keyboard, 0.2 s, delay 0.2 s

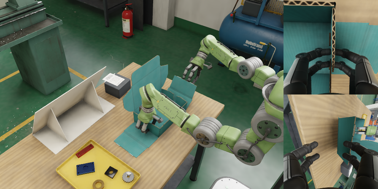R 283 935 1153, -47 68 -56, -43 -73 -52, 64, tips 19 -40 141, 18 40 141, -18 40 141, -18 -40 142. L 28 1005 841, -3 100 2, -65 0 -76, 0, tips 18 10 130, 18 -5 129, -18 -7 130, -18 7 130. Base. Camera 1018, 0 67 74, 100 0 0

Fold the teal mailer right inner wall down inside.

R> a3 f3 s6 L> thumb 0 1 1 index 0 -1 1 middle 0 -1 1
